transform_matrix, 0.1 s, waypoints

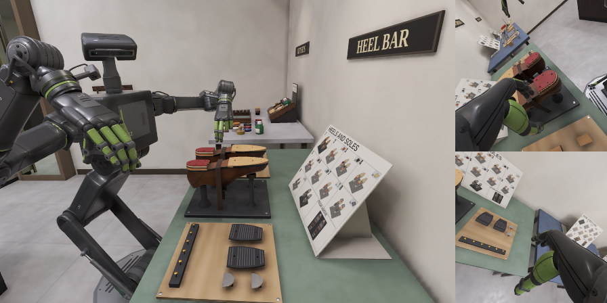R 399 -450 1122, 0 0 -100, 100 0 0, 96, tips 15 -12 123, 21 106 124, 4 106 125, -13 107 122, -28 104 102. L 413 136 1013, -2 -2 -100, -23 97 -2, 63, tips 15 -7 125, 24 -86 126, 7 -86 125, -10 -40 66, -21 -40 59. Base. Camera 771 -802 1285, -31 89 -32, 95 32 -4
right matrix: 0.000 1.000 -0.002 0.399 1.000 0.000 0.002 -0.450 0.002 -0.002 -1.000 1.122; gripper: 0.096; thumb: 0.015 -0.012 0.123; index: 0.021 0.106 0.124; middle: 0.004 0.106 0.125; ring: -0.013 0.107 0.122; little: -0.028 0.104 0.102
left matrix: -0.974 -0.226 -0.023 0.413 -0.225 0.974 -0.024 0.136 0.028 -0.018 -0.999 1.013; gripper: 0.063; thumb: 0.015 -0.007 0.125; index: 0.024 -0.086 0.126; middle: 0.007 -0.086 0.125; ring: -0.010 -0.040 0.066; little: -0.021 -0.040 0.059
base: 0.000 0.000 0.000

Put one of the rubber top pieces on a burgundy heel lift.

right matrix: 0.000 1.000 -0.001 0.399 1.000 0.000 0.001 -0.451 0.001 -0.001 -1.000 1.122
left matrix: -0.976 -0.218 -0.024 0.438 -0.217 0.976 -0.017 0.204 0.027 -0.011 -1.000 0.997; index: 0.024 -0.085 0.126; middle: 0.007 -0.085 0.125
